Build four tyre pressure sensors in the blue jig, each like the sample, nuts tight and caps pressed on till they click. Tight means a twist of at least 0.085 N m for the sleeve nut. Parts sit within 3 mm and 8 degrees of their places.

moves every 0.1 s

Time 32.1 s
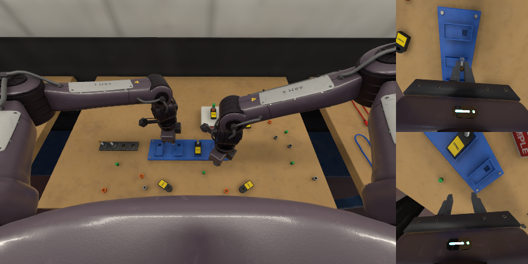C560 R525658305500600500552500585044e588550304 L475660330500600500501500600008e413563302 E500560

R539516463500451500500e533507483 L514499499e510501504
R537517465500453500500e540521475 L506499499e507499503
R535517467499456500500e541526470 L502500499e505497502
R530515471500461500500e536524469 Le503499500
R524513476500468500500e527518471 L500499499
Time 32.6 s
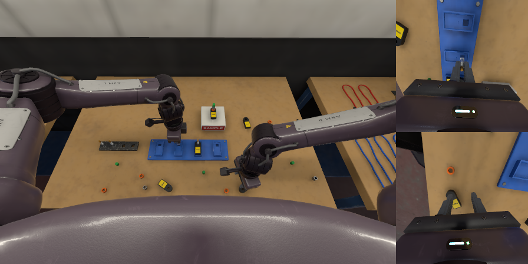C560 R544667287499600500470500595044e608558289 L479660330500600500501500600008e416562304 E500560

R516509483500478499500e519514478
R510505490500486499500
R505502495500492500500
R501501498
hold
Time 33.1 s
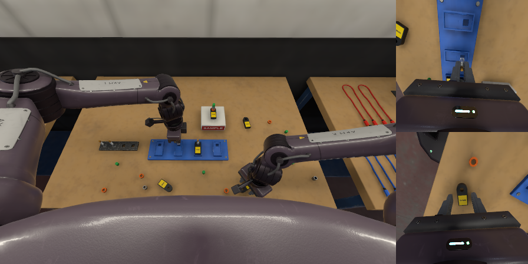C560 R550671283500600500448500585044e614562282 L479660330500600500501500600008e416563304 E500560

hold
hold
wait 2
R498499499 L498499499
hold
L498500499
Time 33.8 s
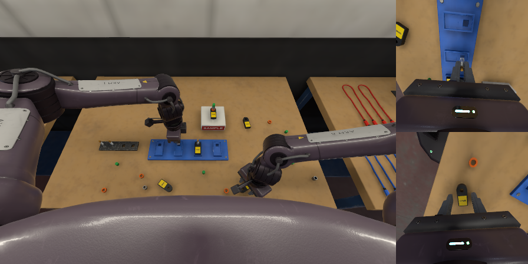C560 R550671283500600500448500585044e614562283 L478660330500600500501500600008e416563304 E500560

hold
hold
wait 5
R499501499 L500500500
R499504499 L500502500
R500508499 L500504500
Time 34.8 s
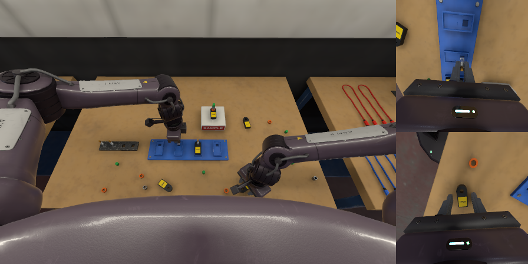C560 R550672282500600500448500585044e614562283 L478661331500600500501500600008e416563304 E500560

R500510499500499500460 L500504499
R499508499500499500460 L500504499
R500505499500500500460 L500505499
R500502500 L499505499
R499500500501500500463 L499504499
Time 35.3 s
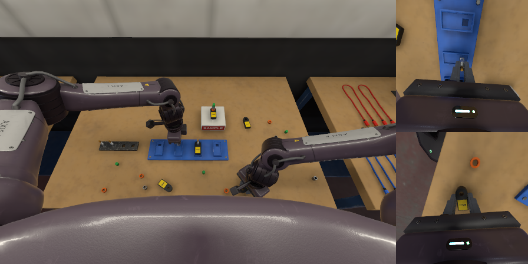C560 R550675283500600500447500585027e613564283 L478664331500600500501500600008e417564304 E500560

L500503499
L500504499
L499503499
L499502499
hold
hold
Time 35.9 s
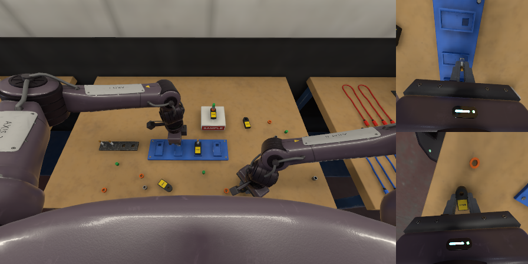C560 R550675283500600500447500585027e613564283 L479665331500600500501500600008e417565304 E500560

hold
hold
R499496499500501500500 L499499499500500500518
R498491500500502500500
R494481502500504500500
R490470505500508499500
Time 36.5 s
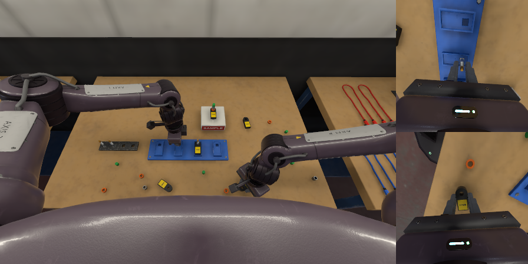C560 R548669283499600500451500587027e613563283 L478665331500600500501500600023e417565304 E500560

R483463510500515499500 L498499499
R476464514500521499500 L496499499
R468473518500526500500 L491499499
R462483522500531500500e464498529 L484499499
R458492525500535500500e461501529 L475498499
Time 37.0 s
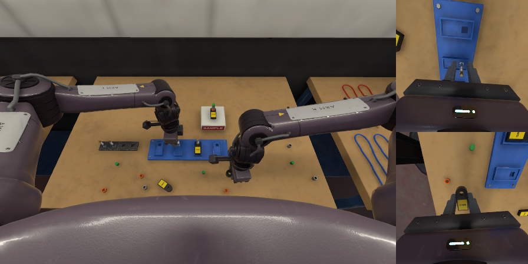C560 R532655294500600500497500600027e602559295 L473665331500600500501500600026e414565303 E500560

R455497526500537500500e456497528 L467497499
R455500525500537500500e456498524 L458497499
R456499526501537500500e455496520 L452497498
R457499525501538500500e456496516 L450496498
R457499526501538501500 L449495499
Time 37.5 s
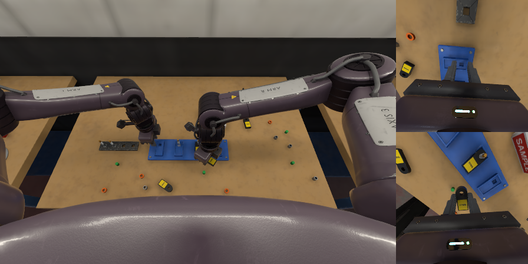C560 R508655309501600500563500577027e578557307 L449663331500600500501500600026e398561293 E500560

R458500526500537501500e458504508 L448495499
R459500526500537500500e456500506 L449494499
R460499525501535500500e457502503 L449494499
R463499523501533501500 L449494499
R469499519501528501500 L449495499
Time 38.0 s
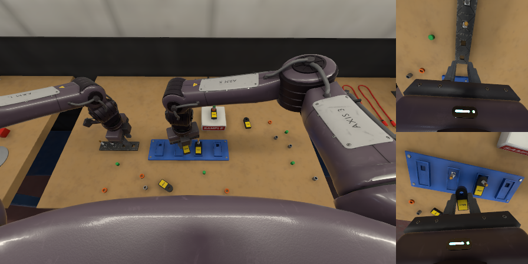C560 R486655323500600499598500522027e556560309 L421661331500600500501500600026e384556279 E500560

R476499515501522500500 L450495499
R484499510501515500500 L452495499
R490499506501510500500 L454496500e493494488
R496499502500505500500 L462497499
R500499500 L470497499
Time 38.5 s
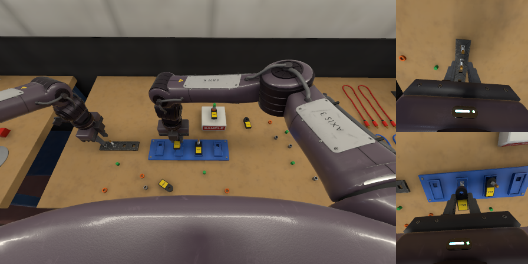C560 R479655327500600500600500500027e546562308 L396659331500600500501500600026e378554269 E500560

R501499499500500501500 L479497499500499501500
L487498499
L494498499
L498499499
R501499499 L500499499
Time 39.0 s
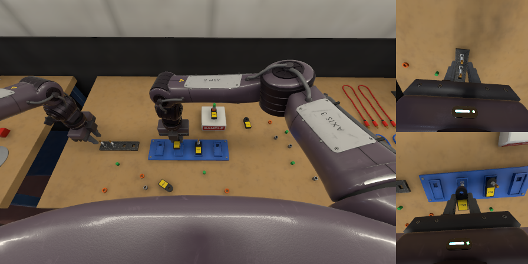C560 R479655327500600500600500500027e547562308 L390659331500600500500500600026e377554267 E500560

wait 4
R503499498 L503498499
hold
R502499499
hold
hold
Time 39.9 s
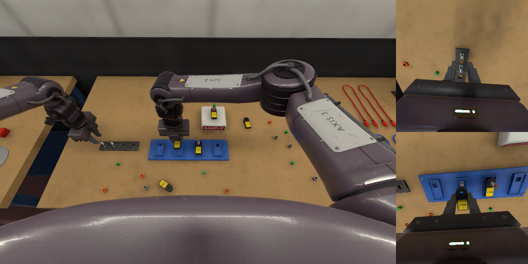C560 R479655327500600500600500500027e547562308 L391659331500600500500500600026e377554267 E500560

R501500499500501500500 L501501498
R501502499 L501503498
R501504499500501500500 L501509498
R502506499 L501514499500501500500
R502508499 L501516499
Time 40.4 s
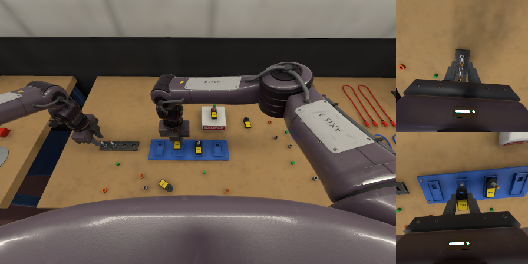C560 R480657328500600500600500499027e546563308 L391664331500600500501500600026e378555269 E500560

R501510499 L501515499500500500474
R500512498 L501510499
R501514498 L501505498
R502515499 L501501498501500500500
R501515499
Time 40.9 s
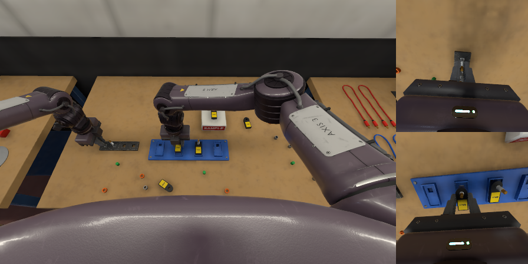C560 R480665327500600500600500499027e545567307 L391668331500600500501500600008e379557270 E500560

R501513499
R501511498
R501508499
R501505499500500500515
R501502498 L501496499
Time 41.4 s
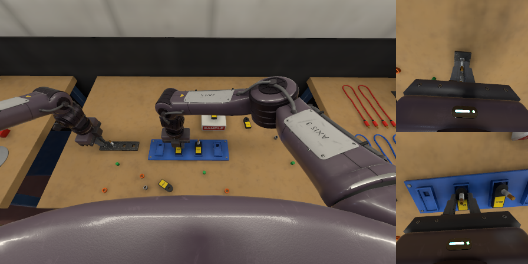C560 R480670327500600500600500499027e543570306 L391668331500600500501500600008e379557270 E500560

L501491499
L501481499
L502471499
R501495499 L504465499
R502489499 L508465499
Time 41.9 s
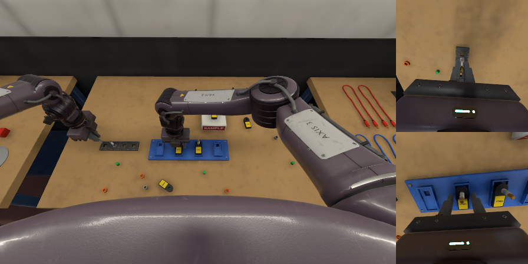C560 R479669327500600500600500499042e544570306 L392655331500600500501500600008e377553266 E500560

R502478499 L515474499
R502470499 L523486499e503495508
R503469498501501500500 L532495499e505497514
R506475495500502500500e507483504 L539500499
R511485490500504500500e508483504 L544504498
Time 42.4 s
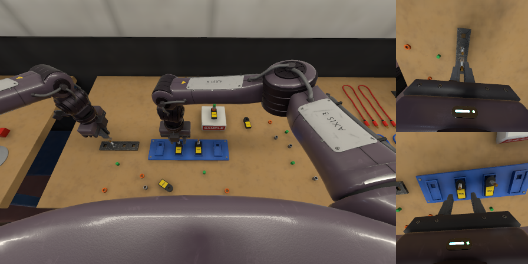C560 R481656326500600500600500496042e548562309 L408650331500600500501500600008e378551269 E500560

R517494485500507500500e515492503 L548506498
R524499477500510500500e523499502 L550508498
R530499473500512500500e527493502 L551508499
R535500468500514500500e531493501 L551509499
R538501464499516500493e535501498 L550510498
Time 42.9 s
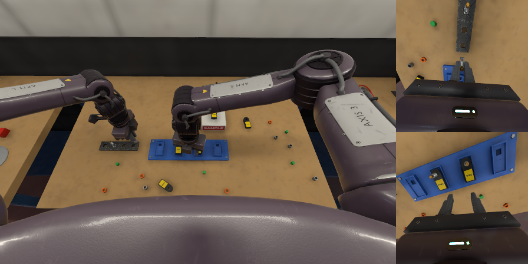C560 R496655312500600501597500474042e562557310 L434655330500600500501500600008e386553282 E500560

R540504463499517500500e537507495 L547508498
R539508464500516500500e536511492 L543507498
R539513463500516500500e535513490 L536507498
R539517463500517500500 L529505499
R538520464499516500500 L520503499
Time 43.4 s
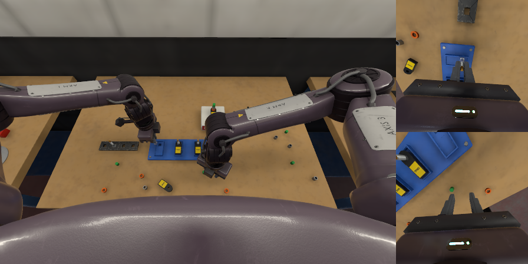C560 R517662292500600500584501445035e582563305 L454659330500600500501500600008e397558293 E500560

R535521467499515500500 L513501499
R530520472500512499500 L506501499
R524517477500510500500 L502500499
R517512483500507500500
R511508489500504500500
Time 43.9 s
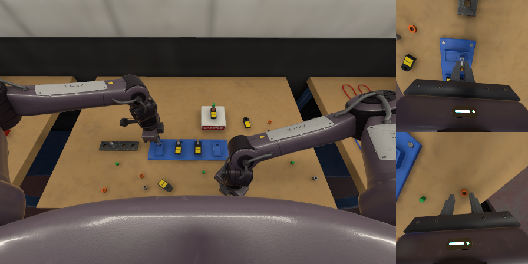C560 R530671280500600500571500430035e595570297 L456660330500600500501500600008e399559295 E500560

R506504494500502500500
R502501497500501500500
R500500499
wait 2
L501499499
hold
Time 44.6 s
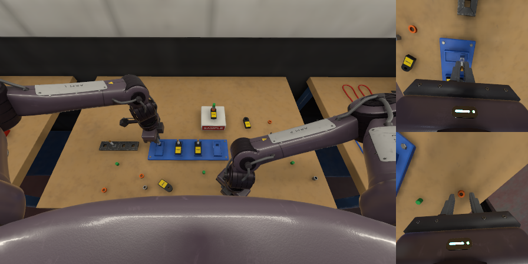C560 R531672279500600500570500429035e597571296 L456660330500600500501500600008e400559295 E500560

hold
R499500500
hold
hold
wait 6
R500501499 L500501499
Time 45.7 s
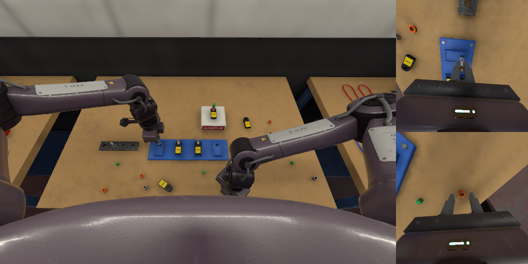C560 R531672280500600500570500429035e596571296 L456660330500600500501500600008e400559295 E500560

R500503499 L500502500
R501507499 L500504500500499500500
R501509500500500500465 L500504499
R500508499 L500504498
R500505499 L500504499
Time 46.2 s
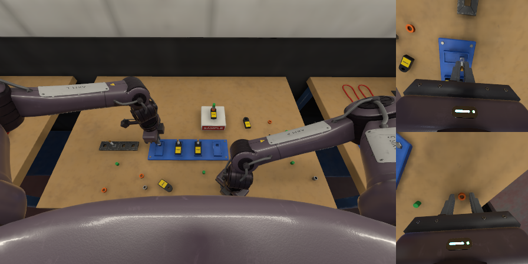C560 R531676280500600500570500429035e596573295 L456662330500600500500500600008e400560295 E500560

R500502499 L500504499
L501504499
L501504499
L500504499
L500503499
